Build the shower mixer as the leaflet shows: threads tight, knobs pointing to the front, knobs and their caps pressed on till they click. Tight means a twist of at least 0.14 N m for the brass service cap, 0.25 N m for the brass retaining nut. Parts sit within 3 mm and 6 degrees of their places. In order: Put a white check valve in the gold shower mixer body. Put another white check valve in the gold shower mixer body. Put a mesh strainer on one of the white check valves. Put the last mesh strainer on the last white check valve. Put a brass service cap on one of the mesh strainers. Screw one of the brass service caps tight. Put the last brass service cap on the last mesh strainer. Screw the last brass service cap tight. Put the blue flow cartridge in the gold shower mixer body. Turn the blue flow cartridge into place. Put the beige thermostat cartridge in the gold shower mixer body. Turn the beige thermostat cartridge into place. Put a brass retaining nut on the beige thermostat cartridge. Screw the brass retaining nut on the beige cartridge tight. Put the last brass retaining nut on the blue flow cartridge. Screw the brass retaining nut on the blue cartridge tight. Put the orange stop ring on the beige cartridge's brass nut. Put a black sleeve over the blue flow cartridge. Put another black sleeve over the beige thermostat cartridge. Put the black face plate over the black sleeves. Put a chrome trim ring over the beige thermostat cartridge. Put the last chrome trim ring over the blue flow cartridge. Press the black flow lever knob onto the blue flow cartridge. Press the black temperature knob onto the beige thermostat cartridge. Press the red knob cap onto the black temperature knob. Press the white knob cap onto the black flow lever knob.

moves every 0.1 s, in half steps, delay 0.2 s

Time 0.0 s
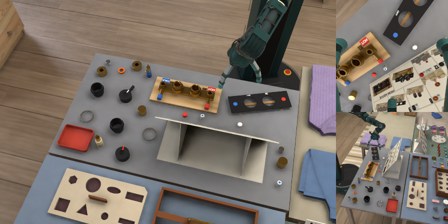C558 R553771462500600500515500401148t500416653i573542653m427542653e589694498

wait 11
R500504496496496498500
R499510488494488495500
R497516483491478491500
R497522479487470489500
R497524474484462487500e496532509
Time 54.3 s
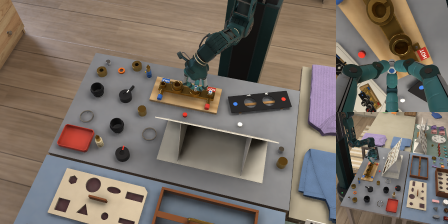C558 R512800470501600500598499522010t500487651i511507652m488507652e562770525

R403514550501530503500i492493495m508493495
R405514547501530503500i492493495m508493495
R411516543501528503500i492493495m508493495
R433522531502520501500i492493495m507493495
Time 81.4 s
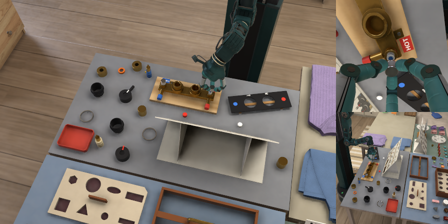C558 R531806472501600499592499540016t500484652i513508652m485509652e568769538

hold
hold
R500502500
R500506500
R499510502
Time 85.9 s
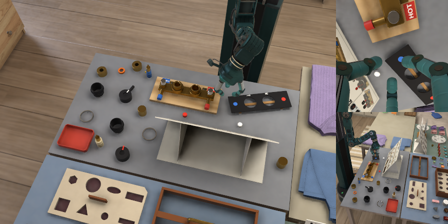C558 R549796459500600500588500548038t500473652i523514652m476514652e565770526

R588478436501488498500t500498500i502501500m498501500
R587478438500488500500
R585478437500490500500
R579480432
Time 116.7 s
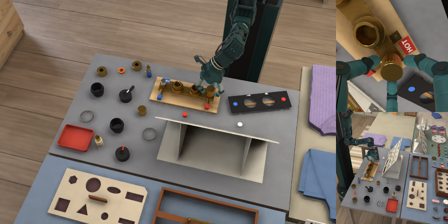C558 R531810472501600500598499519045t500469652i527515653m474515653e567767537

hold
hold
Rt500501500i498499500m501499500
Rt500505500i495497500m504497500
hold
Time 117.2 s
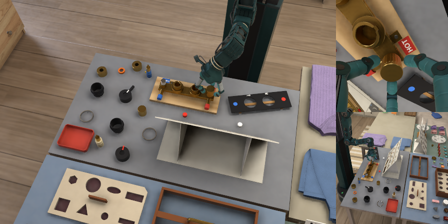C558 R531810472501600499598499519045t500469652i527515653m474515653e567767537

Rt500505500i495497500m504497500
Rt500505500i495497500m505497500
Rt500505500i495497500
Rt500501499i498499499m502499499
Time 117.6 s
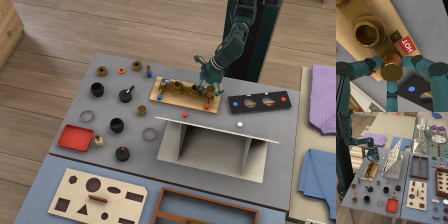C558 R531810472501600499598499519035t500474653i522513653m478513653e567767537

R500500500t500505497i493496496m507496496
Rt500509496i487493494m512493494
Rt500512495i485491492m514492493
hold
Ri486492493
hold
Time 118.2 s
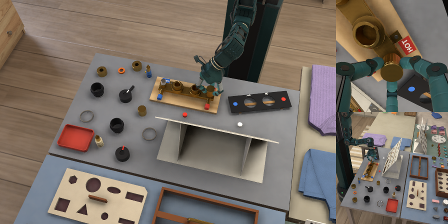C558 R531810472501600499598499519031t500476652i520512652m480512652e567767537

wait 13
R500498500500508500500
R500498500500530500500
R500498500500552500500
R500498500502556501500
R500498500502536501500
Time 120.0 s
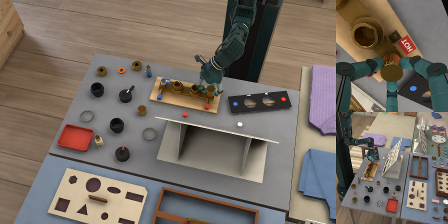C558 R531810472501600499599499511030t500476652i520512652m480512652e567767536

hold
hold
R500500500500500500500t500509496i487493494m512493494
Rt500504499i494497498m506497498
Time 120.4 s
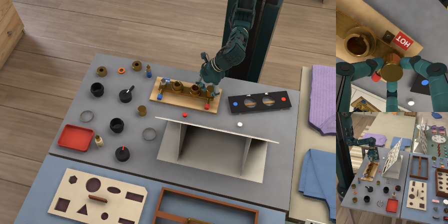C558 R531810472500600499599500484030t500476652i520512652m480512652e565767532

Rt500499500i501500500m499500500
Rt500499500
Rt500498500i501501500m499501500
Rt500498500i502501500m498501500
Rt500496500i503502500m497502500
Ri505503500m496502500
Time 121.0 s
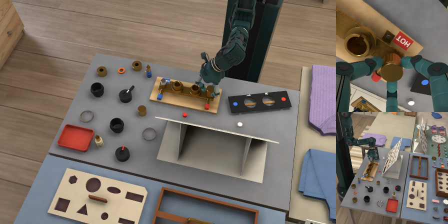C558 R531810472500600499599500484035t500474652i522513653m478513652e565767532

Rt500497500i504502500
hold
hold
hold
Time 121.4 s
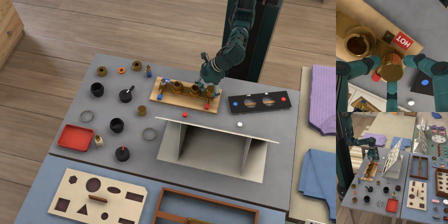C558 R531810472500600499599500484044t500470652i526515653m474515652e565767532

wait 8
R500500500500492500500
R500500500500470500500
R500500500500448500500
R501500503500436500500
R501500503498434499500
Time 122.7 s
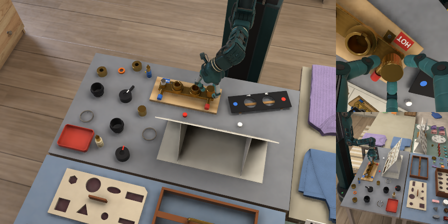C558 R531810472500600499600500493044t500470652i527515653m474515652e566767533

R500500500498436499500
R498498499498444499500
R500498500499466502500
R500500500
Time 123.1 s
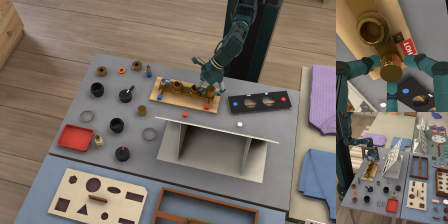C558 R531810472501600500592499538044t500470652i527515653m474515652e569766540

hold
hold
hold
hold
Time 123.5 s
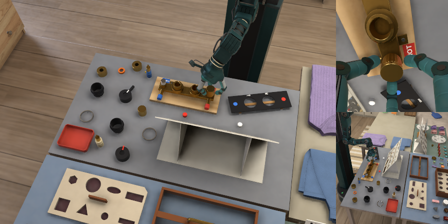C558 R531810472500600499586500552044t500470652i527515653m474515652e570766542

hold
Rt500504500i496498500m503498500
Rt500505500i495497500m504498500
Rm504498500
Rt500505500i495497500m504498500
Rt500505500i495497500m504498500
Rt500500501i495497500m504498500
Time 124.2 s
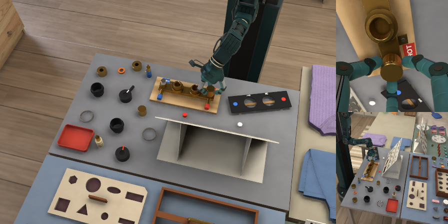C558 R531810472501600499586500551036t500474652i523513653m477513652e570766542

Rt500502499i496498498m503498499
Rt500507497i491495495m508495496
Rt500511495i486492492m513492493
Rt500512495i486492493m514492493
hold
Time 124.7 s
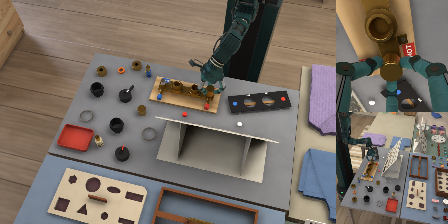C558 R531810472500600499586500551031t500476653i520512653m479512653e570766542

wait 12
R500498500500508500500
R500498500500530500500
R500500500500552500500
R500500500500564500500
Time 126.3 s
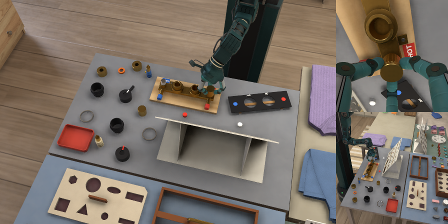C558 R531810472501600499587500550030t500477652i520511652m480512652e570766541

R500500500500566500500
R500500500501564498500
R500498500501556498500
R501498498502534501500
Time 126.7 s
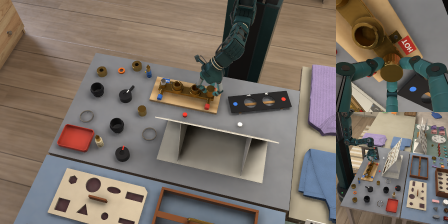C558 R531810472500600499599500511030t500477652i520511652m480512652e567767537

hold
hold
R500500500500500500500t500509496i487493494m512493494
Rt500504499i494497498m505497498
